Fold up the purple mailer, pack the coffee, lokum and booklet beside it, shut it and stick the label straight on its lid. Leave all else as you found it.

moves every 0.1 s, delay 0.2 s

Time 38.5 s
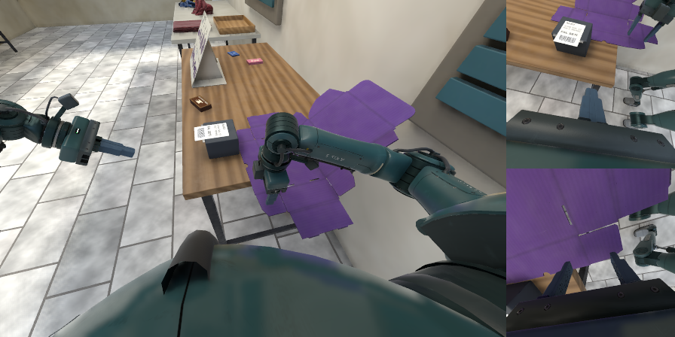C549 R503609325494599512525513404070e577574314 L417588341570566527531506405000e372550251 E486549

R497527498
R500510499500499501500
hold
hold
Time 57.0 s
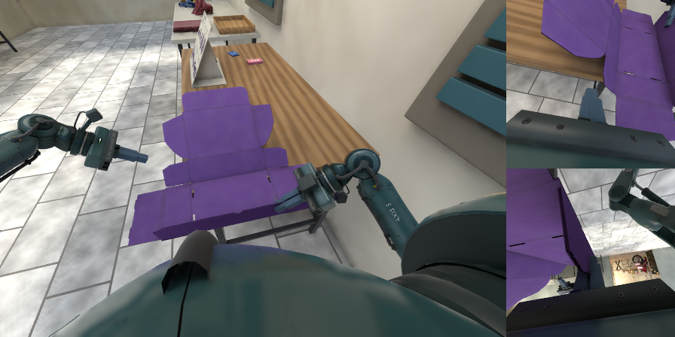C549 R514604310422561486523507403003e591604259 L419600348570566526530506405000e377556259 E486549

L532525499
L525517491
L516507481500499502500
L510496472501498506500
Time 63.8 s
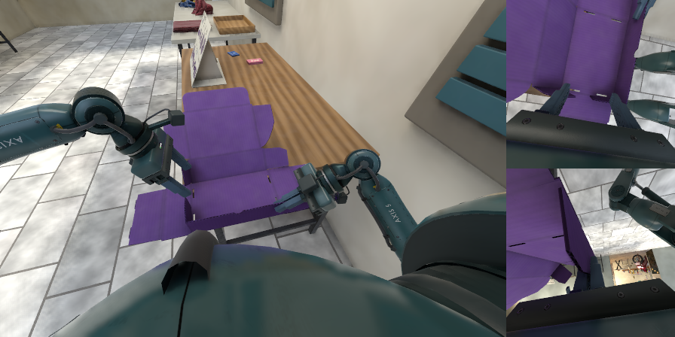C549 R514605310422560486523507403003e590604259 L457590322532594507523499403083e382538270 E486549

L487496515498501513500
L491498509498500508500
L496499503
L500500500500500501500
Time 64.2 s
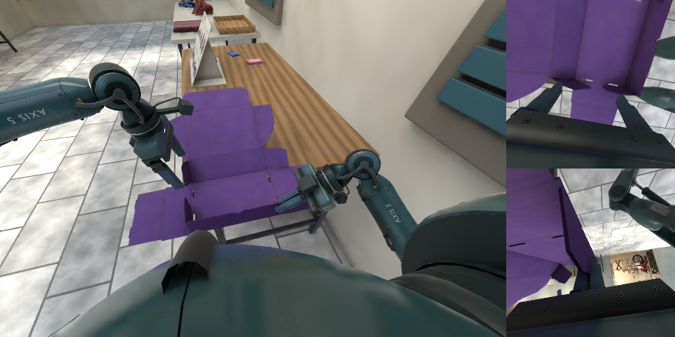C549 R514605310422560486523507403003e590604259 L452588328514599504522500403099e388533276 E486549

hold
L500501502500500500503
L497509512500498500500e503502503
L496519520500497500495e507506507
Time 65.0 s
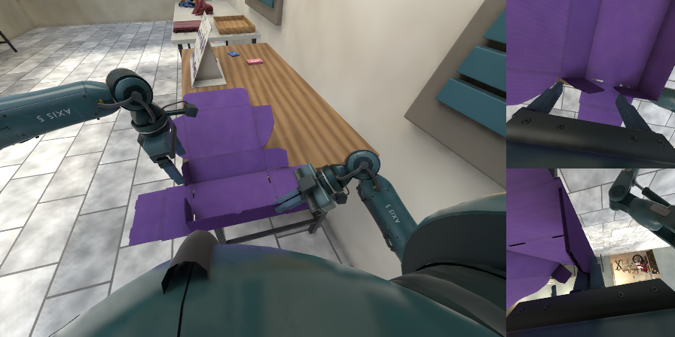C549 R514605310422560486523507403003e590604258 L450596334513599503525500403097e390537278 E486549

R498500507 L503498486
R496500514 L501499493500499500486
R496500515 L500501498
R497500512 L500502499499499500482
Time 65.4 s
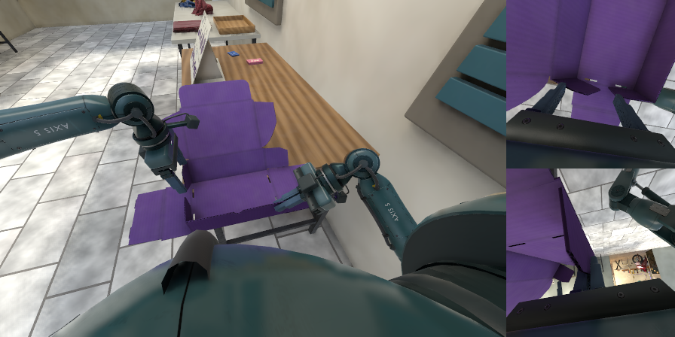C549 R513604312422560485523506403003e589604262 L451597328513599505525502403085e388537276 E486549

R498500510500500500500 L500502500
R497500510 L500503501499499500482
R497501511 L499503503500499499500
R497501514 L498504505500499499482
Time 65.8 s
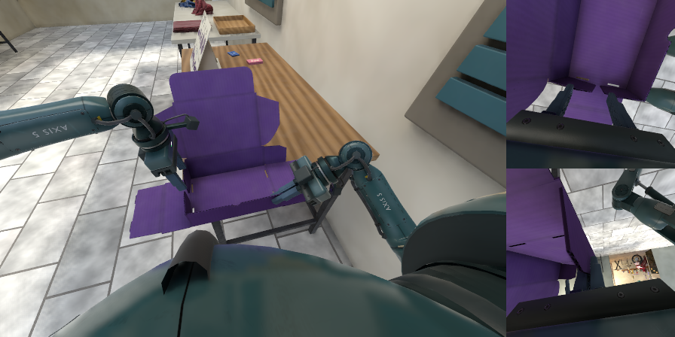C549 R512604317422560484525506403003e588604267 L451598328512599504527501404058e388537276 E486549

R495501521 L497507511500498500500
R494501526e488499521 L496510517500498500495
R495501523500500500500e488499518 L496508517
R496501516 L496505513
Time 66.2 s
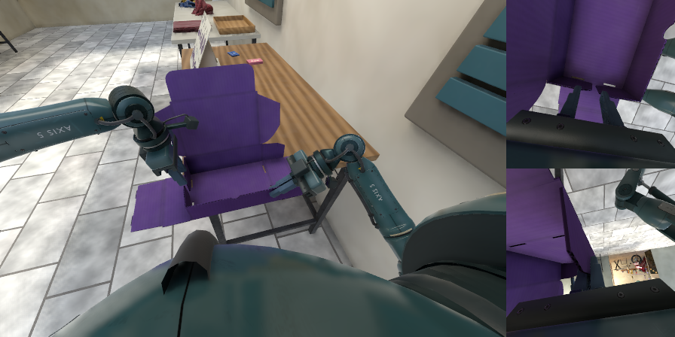C549 R510604324422560484525506403003e585603274 L451600331513599505529501404035e389538278 E486549

R497502510 L497506508505500502500
R498502506 L498507504510500503500
R499502504 L499507502508500503503
L499507502502500501503
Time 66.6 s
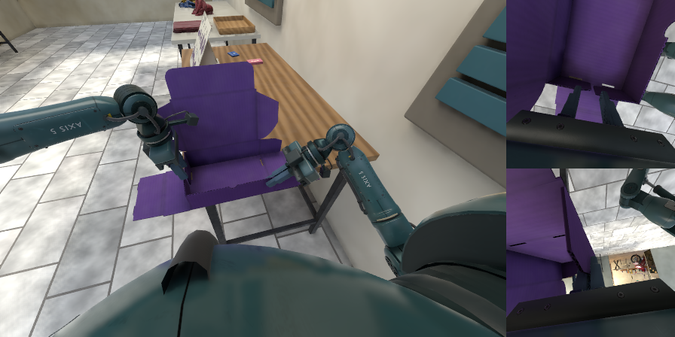C549 R509604330422560483526505403003e582603278 L449601336512599510529506405035e389539278 E486549

L499507501500500500503
L499508500500500500497
hold
hold
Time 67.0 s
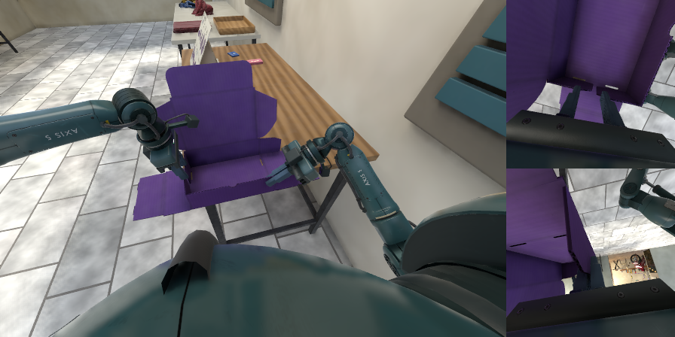C548 R509604330422560482526505404003e582603279 L449600337511598515529511405038e388538277 E486549

hold
R499502502502501501514
R499502502502501501507
R499501500501501500500 L499506499499500501500
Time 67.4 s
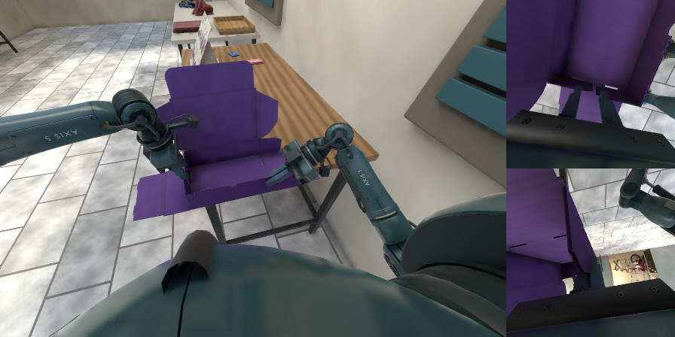C548 R509604330422560482526505403003e582603279 L449601337511598515529511405033e388539277 E486549

R500499500
hold
hold
hold
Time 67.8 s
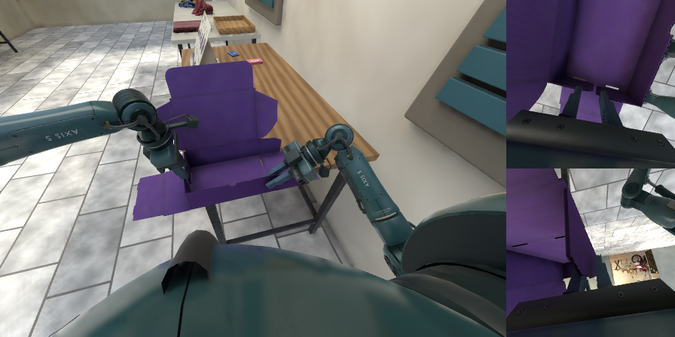C549 R509605330422560484525506403012e582603278 L449601337510598515529511405033e389538277 E486549

hold
R500501500500500500508
hold
hold
hold
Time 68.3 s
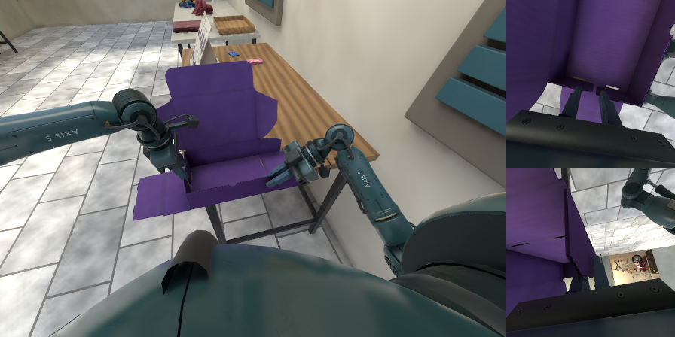C549 R509605330422560484525506403018e582603278 L449601337510598515529511405033e389538277 E486549

R508494502
R522482504
R531476511500501500500
R531478523500503499500e522480516
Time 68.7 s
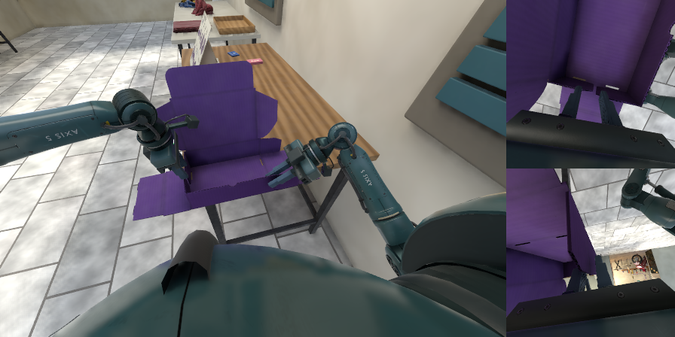C549 R513601331422560484525506403018e585601279 L449601337510598515529511405033e389538277 E486549

R525486536500505498493e516479522
R519493548500508498500
R515497555500510498491
R513497557500511497500
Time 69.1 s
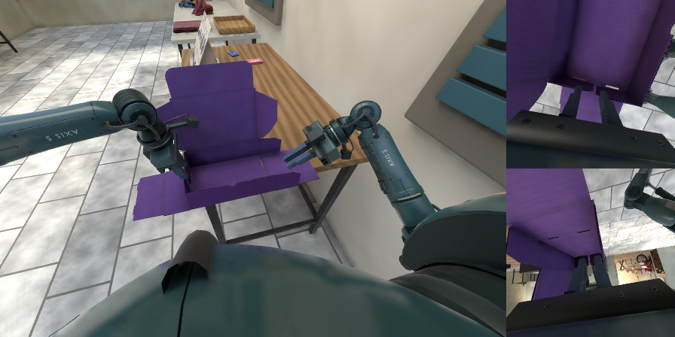C549 R524594345422562490517506402011e590594287 L449601337510598515529511405033e389538277 E486549

R511499555500510497495
R508505556500508497500
R502512554500506498500e477484530
R493519549
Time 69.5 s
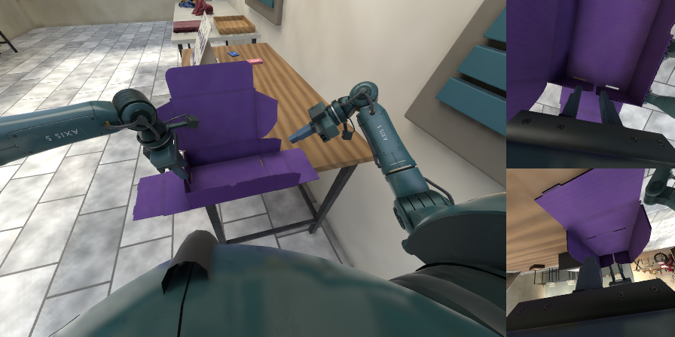C549 R529594369424565500504505400000e586586300 L449601337510598515529511405033e389538277 E486549

R481522536
R468521516
R467518498504499498500
R479514485508496497500
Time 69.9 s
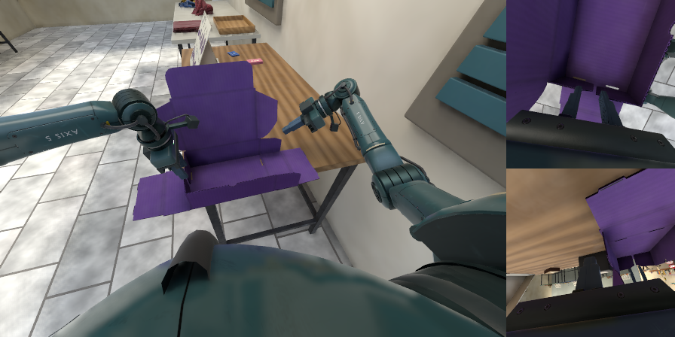C549 R522602384424565502502505400000e575581310 L449601337510598515529511405033e389538277 E486549

R494508481512494497500
R503503481515492496500
R505500484516490495500
R504500487516489495500e511508487 L500506499
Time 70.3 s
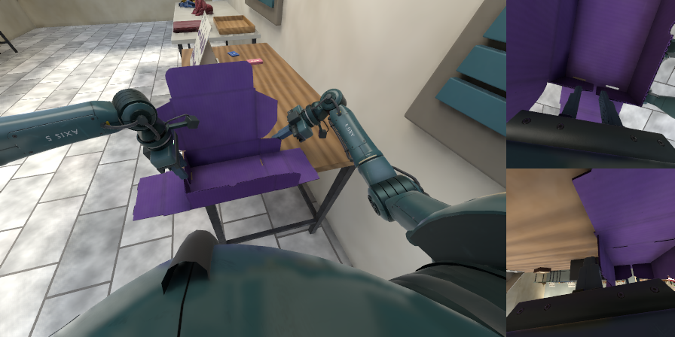C549 R517605377427568507511521403000e578587303 L449601337510598515530511405033e389538277 E486549

R502501489515489496500
R502501490515490496500
R500500491516489495500
R499500491515489495500
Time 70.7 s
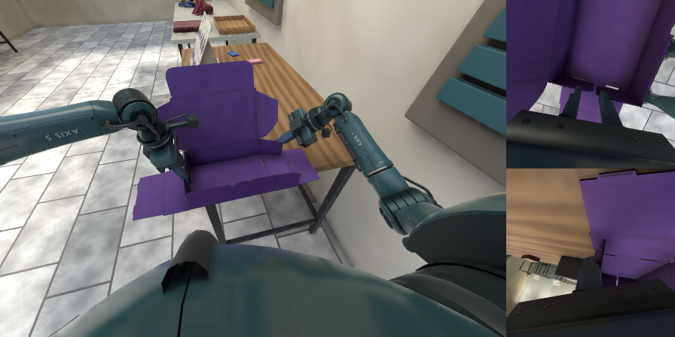C549 R519605371430571512527542413000e583590298 L449601337510598515529511405033e389538277 E486549

R499500491515489495500
R498501490515489495500
R496501490515489494500
R495500491515489494500
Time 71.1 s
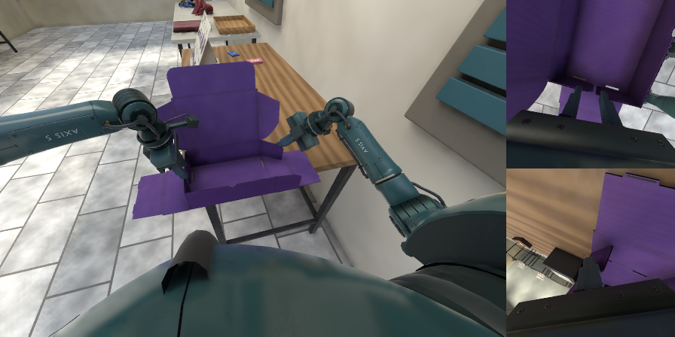C549 R518604367433572518544558431000e587590294 L449601337510598515529511405033e389538277 E486549

R495500490515489493500
R495500491515490493500
R493500491514490493500e503502494
R491500491515490492500
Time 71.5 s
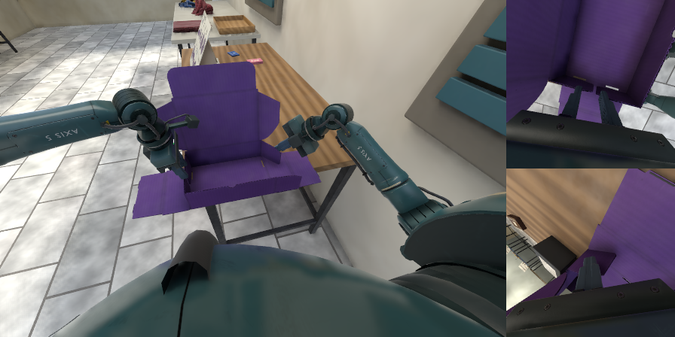C549 R516604363438574525559566454000e591590291 L449601337510598515529511405033e389538277 E486549

R485500489514494491500
R476501486512500490500
R466501489510506491500
R461500498508510492500e462513511
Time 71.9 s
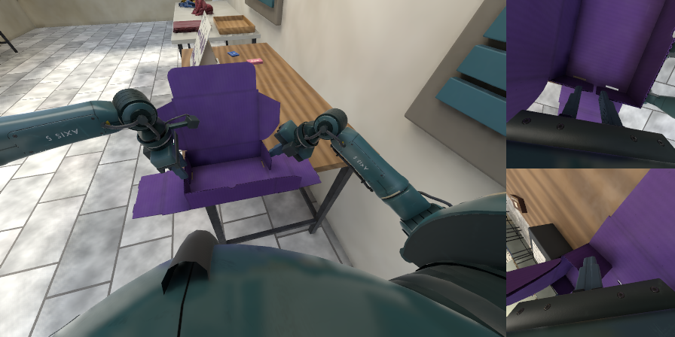C549 R509605358445576535572564473000e590592290 L449601337510598515529511405033e389538277 E486549

R461499507505511494500
R465500514502510496500
R476501514501507498500
R489501508500504500500
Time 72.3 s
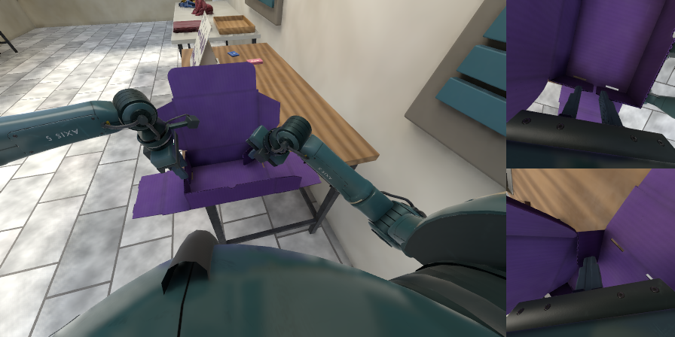C549 R494604359459577549573560467000e573596296 L449601337510598515530511405033e389538277 E486549

hold
R500501501
R503501498500499500500
R507501494501497500500
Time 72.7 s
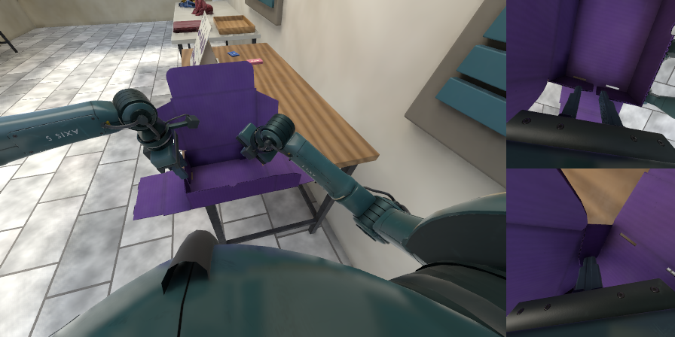C549 R491605361461577550572560464000e570596297 L449601337510598515530512405033e389538277 E486549

R512492489501496500500
R517476484500495501500e517496498
R519467480497496502500
R521468477493499504500
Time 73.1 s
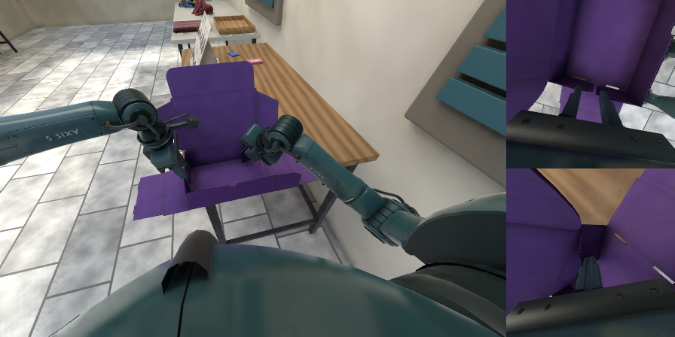C549 R496600356458576549573561469000e576595296 L449601337510598515530511405033e389538277 E486549

R523477476487504506500
R525490476480508507500
R524500477475511508500e506505489
R524504477474513509500e512503487
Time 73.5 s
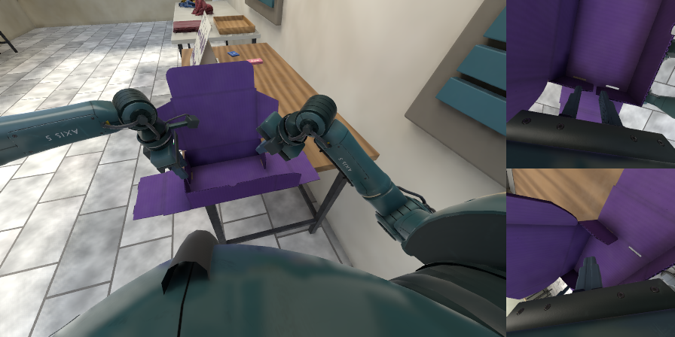C549 R506590347453580537566560455000e582593295 L449601337510598515530511405033e389538277 E486549

R524504476474513509500e523497487
R525504477475513509500e532491486
R524504477475513509500e528494482
R523504477475513509500e527494479
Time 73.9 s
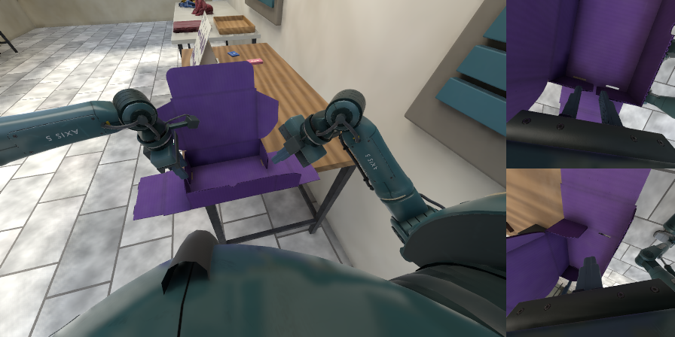C549 R516591337447583516547545424000e591592289 L449601337510598515530511405033e389538277 E486549

R518503483480510507500e524491483
R509501492490505503500e514493491
R502500499497501501500e504498498
hold
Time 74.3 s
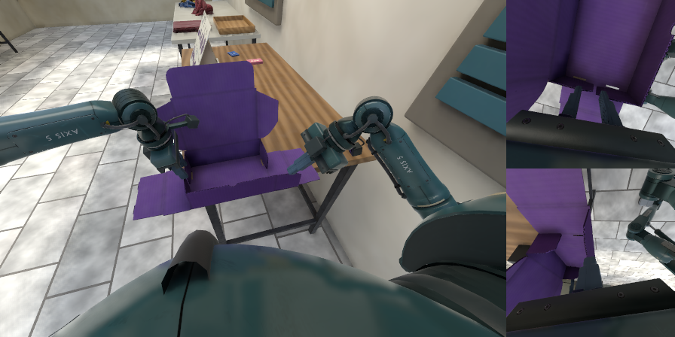C549 R524593330440580502532526409000e600589282 L449601337510598515530511405033e389538277 E486549

R500501501
R505501495495503502500
R514502486485508505500
R516502485483509506500
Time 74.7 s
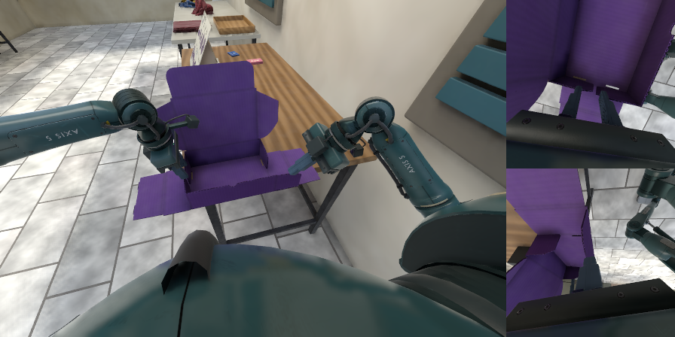C549 R525592329439579500530523407000e601589281 L449601337510598515530511405033e389538277 E486549

R509501492490505503500
R502501498497501501500
hold
hold
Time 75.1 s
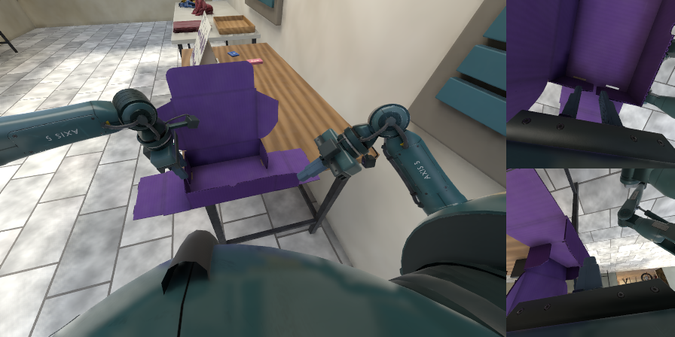C549 R529593325434575493521510403000e603590276 L449601337510598515530511405033e389538277 E486549

R499519502
R500536505
R501536513
R501525523500501499500e489506508
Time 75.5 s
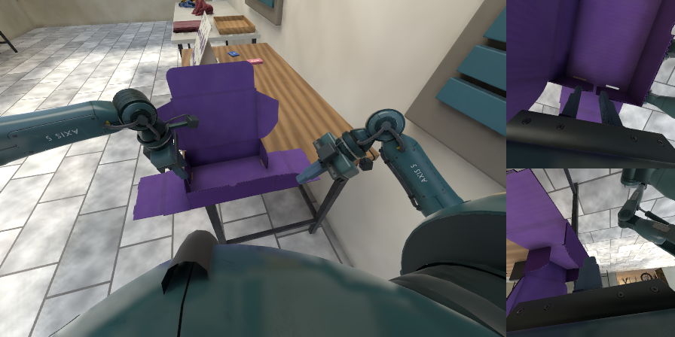C549 R529601326434575493521509403000e603592273 L449601337510598515530511405033e389538277 E486549

R494512532500500497500e483503525
R486502536499499496500e478498537
R475497533499499496500e474497539
R467497525499499496500e470499535
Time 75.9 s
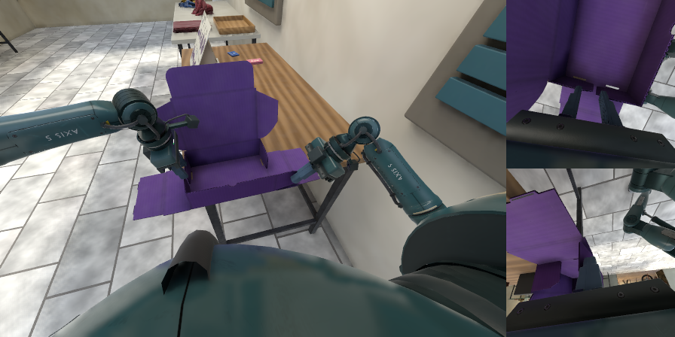C549 R527607338437577492522508403000e596593282 L449601337510598515530511405033e389538277 E486549

R461499512498499496500
R459500501497499495500
R463500488497498495500
R468500477497497496500
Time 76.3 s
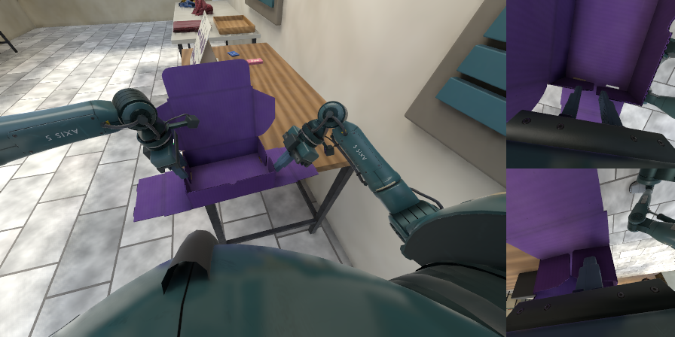C549 R511606344442581488525503403000e583592295 L449601337510598515530512405033e389538277 E486549

R476501471497498497500
R484502471497498498500
R493502481
R498501493
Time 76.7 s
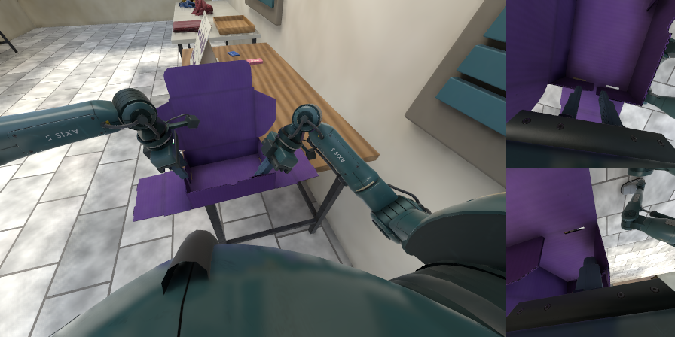C549 R500607333447583482528497404000e578594296 L449601337510598515529511405033e389538277 E486549

hold
R500499503e503496503
R504490514501501500500e506488511
R509477525502501501500
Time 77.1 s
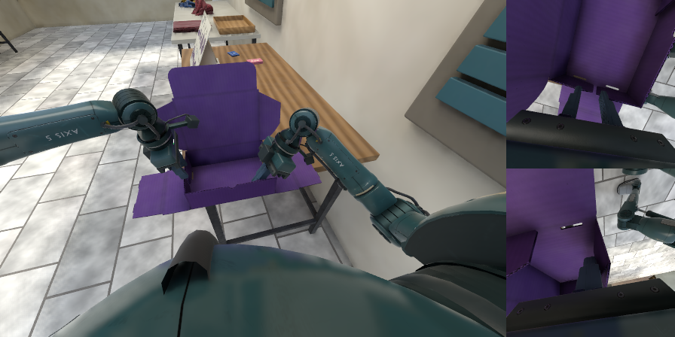C549 R500607332447583481528497404000e579594296 L449601337510598515530511405033e389538277 E486549

R512464526502502503500e508477520
R511459520502502503500e510474520
R507473511e507483512
hold
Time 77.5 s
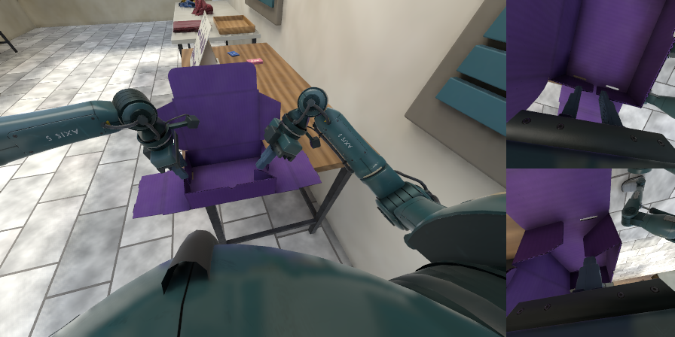C549 R504593341445582485526500403000e582585303 L449601337510598515530511405033e389538277 E486549

R500500501
hold
hold
hold
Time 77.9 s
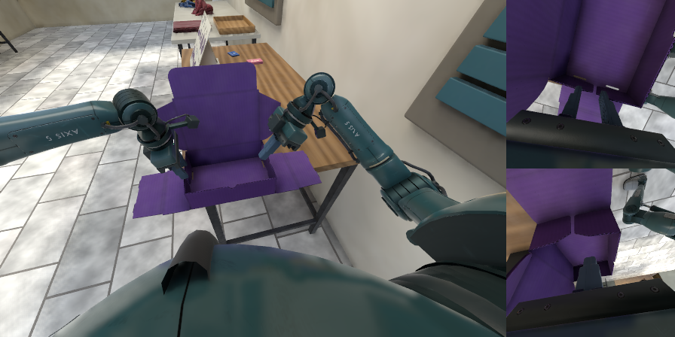C549 R505591342444582486526501403000e582583305 L449601337510598515530511405033e389538277 E486549

R499501501
hold
hold
hold
R508502500504493501500
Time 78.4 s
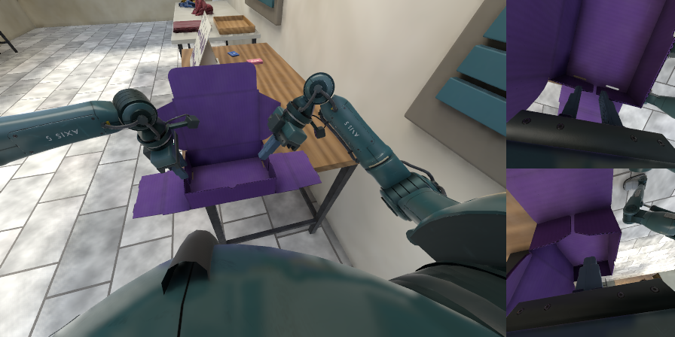C549 R505591342444582486526501403000e582583305 L449601337510598515530511405033e389538277 E486549

R516503500508487502500
R520503500510485502500
R520503500510485502500
R519503500510485502500
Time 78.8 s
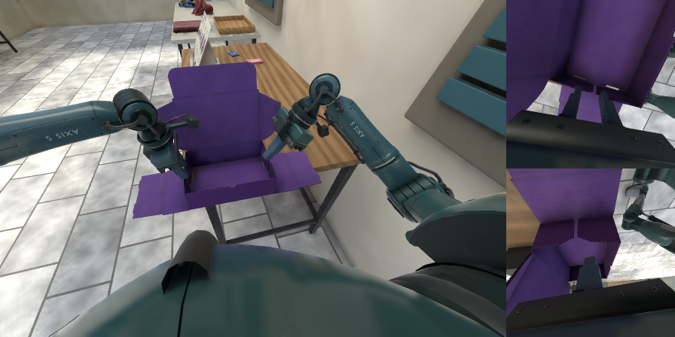C549 R510592342445582485540511409000e587583303 L449601337510598515530511405033e389538277 E486549

R520503500510485502500
R520503500510485501500
R521504500510485501500
R522505500511485501500
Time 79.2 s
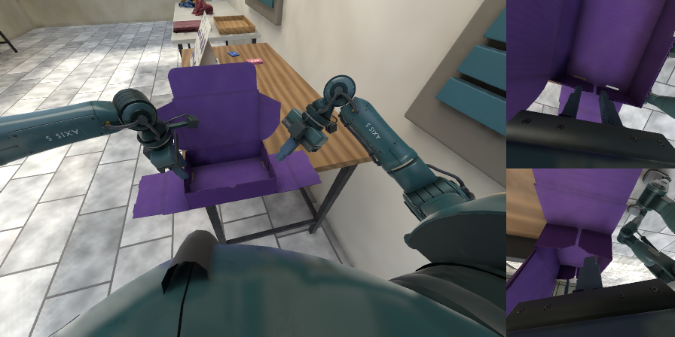C549 R518593342446583486558525423000e594581299 L449601337510598515530511405033e389538277 E486549

R523506500511486502500
R525507500511486501500
R527508500512486501500e518497483
R529510501513487501500
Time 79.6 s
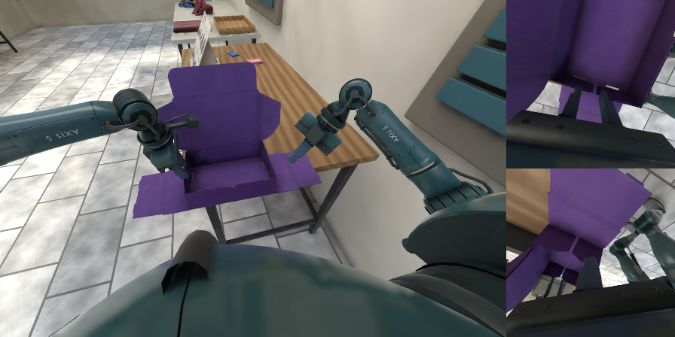C549 R529595342447584488572538442000e601579294 L449601337510598515530511405033e389538277 E486549

R531513501513488501500
R530514501513488500500
R530514500513488500500
R531515501514488500500
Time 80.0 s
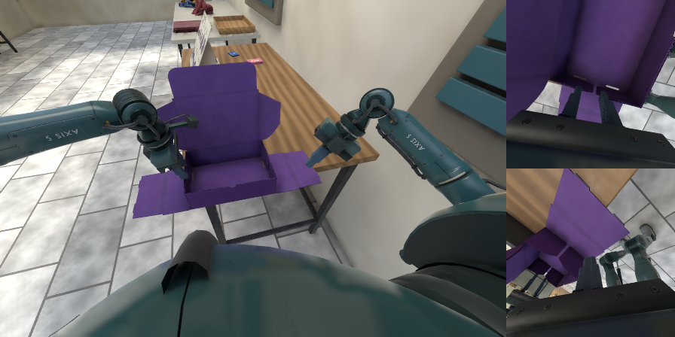C549 R541600342447585495581548465000e610576285 L449601337510598515530511405033e389538277 E486549

R531517501514488500500e515495475
R525523502511490500500
R519530502508493500500
R510534502505496500500
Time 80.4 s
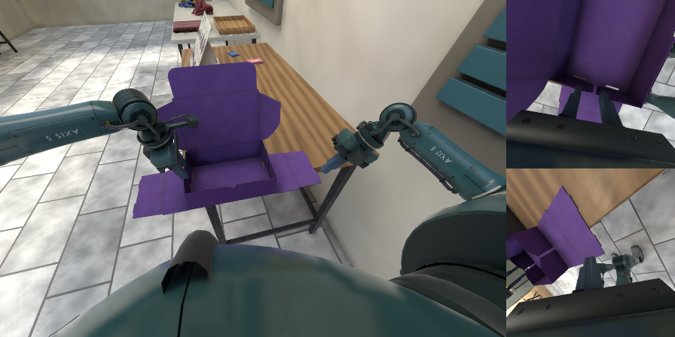C549 R554607342447585502584553489000e617574274 L449601337510598515530511405033e389538277 E486549

R502534501
R491524499
R484510498
R486488498
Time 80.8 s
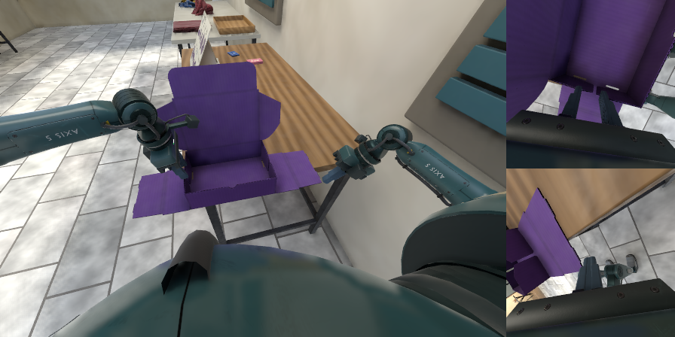C549 R555620342446584504584554495000e615578271 L449601337510598515530511405033e389538277 E486549

R492471498500500499500
R489461499500499498500e501491512
R484460498499498496514
R479460497499496495509
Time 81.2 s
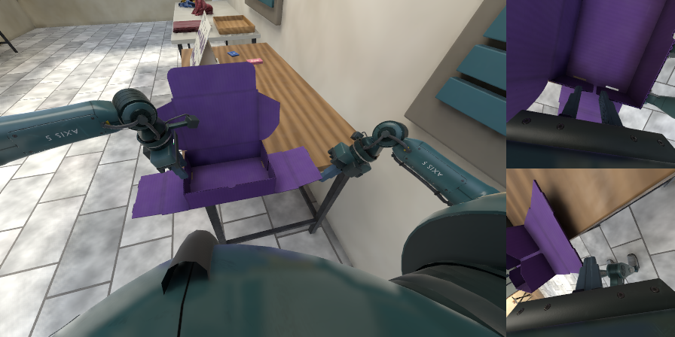C549 R551611341448586504585552495000e615576274 L449601337510598515530511405033e389538277 E486549

R475463496499494493519
R470467495500492492500
R466471495500491491523
R463479495500490491500e472494542
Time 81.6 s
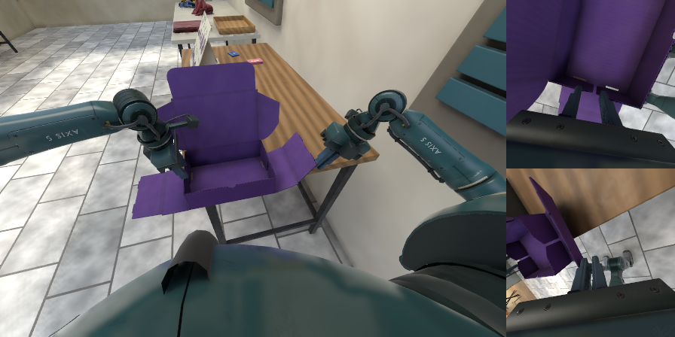C549 R541595339457590500590543502016e611573287 L449601337510598515530511405033e389538277 E486549

R460486496501489491515e473485541
R459494496501489491500e473484537
R461500496501491493500e473488530
R474504497501494496500e482493518
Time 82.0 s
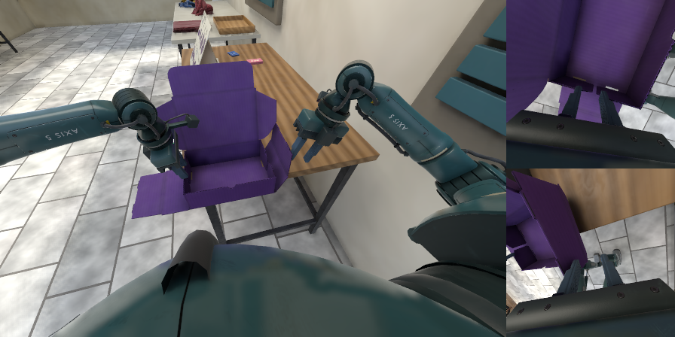C549 R525588337471595495594530517039e599568304 L449600337510598515530512405034e389538277 E486549

hold
hold
R499502500
R499503500499500501516
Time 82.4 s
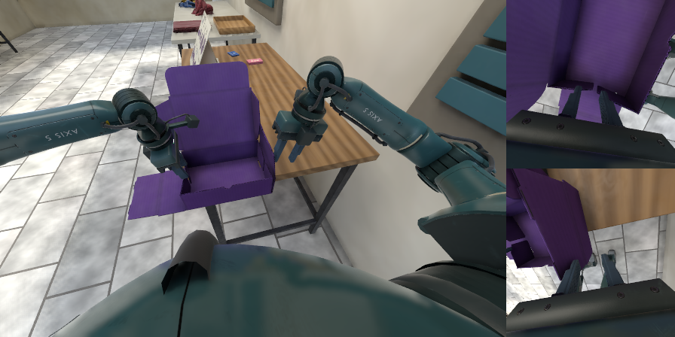C549 R518588336474597495594526523040e594566309 L449600337510598515530512405033e389538277 E486549

R497510501497500508500
R494518503496500515528
R492522504495500519500
R489523503496500518507
